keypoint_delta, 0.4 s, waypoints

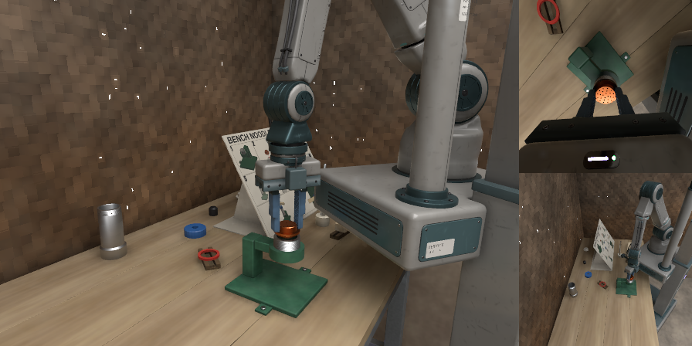R 52 249 620, 1 100 1, 94 -1 33, 36. Base. Camera 390, 0 24 97, 100 0 0

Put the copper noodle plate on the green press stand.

R500506500509500503491501496 B500500500
